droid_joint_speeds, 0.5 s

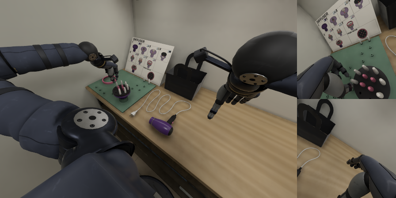R joints 113 7 -84 106 -102 98 -82, 435 76 235, 0 0 -100, 100 0 0, 96, tips 15 -12 123, 21 106 124, 4 106 125, -13 107 122, -28 104 102. L joints 62 132 -66 122 86 -51 37, 288 587 152, 0 0 -100, -82 -57 0, 7, tips 15 -31 124, 15 -63 125, 7 -43 69, -10 -40 60, -21 -39 54. Torso joints 578. Base. Head 49 44. Camera 104 62 492, 47 54 -70, 76 -65 0

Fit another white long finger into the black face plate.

[0.00, 0.00, 0.00, 0.00, 0.00, 0.00, 0.00, 0.00, 0.000, 0.000, 0.000, 0.000, 0.000, 0.000, 0.000, 0.000, 0.000, 0.000, 0.000, 0.000, 0.000, 0.000, 0.000, -0.02, -0.03, 0.07, -0.03, 0.03, -0.05, -0.01, 0.92, 0.000, 0.002, 0.000, 0.000, 0.000, 0.000, -0.001, 0.002, 0.005, 0.000, -0.001, 0.004, 0.000, 0.000, 0.005, 0.000, 0.000, 0.000, 0.000, 0.00, 0.00]
